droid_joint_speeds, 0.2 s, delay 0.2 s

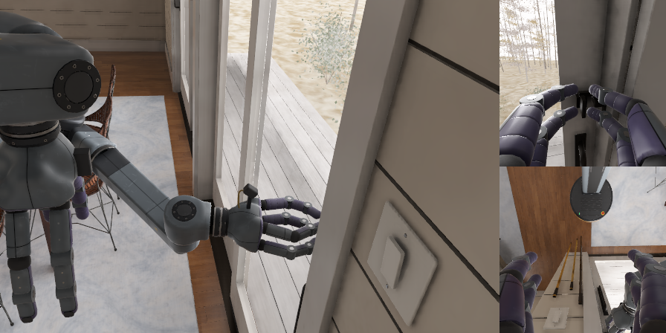R joints -9 146 31 117 -35 77 131, 425 -137 1419, 0 1 -100, -1 100 1, 151, tips 22 -87 176, 22 87 176, -22 87 176, -22 -87 176. L joints 63 37 -87 87 -35 -42 -160, 869 20 1273, 98 -20 -4, -20 -98 0, 17, tips 22 20 176, 22 -17 175, -22 -17 175, -22 17 175. Torso joints 854. Camera 550 -587 1831, 23 81 -53, 97 -23 8

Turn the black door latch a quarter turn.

[-0.01, 0.00, 0.00, -0.01, 0.00, 0.00, -0.01, 0.00, 0.000, 0.000, 0.000, 0.000, 0.000, 0.000, 0.000, 0.000, 0.000, 0.000, 0.000, 0.000, 0.00, -0.06, 0.02, -0.10, -0.02, 0.04, 0.05, 0.93, 0.000, -0.027, -0.002, 0.000, 0.023, -0.001, 0.000, 0.023, -0.001, 0.000, -0.024, -0.001, 0.000]
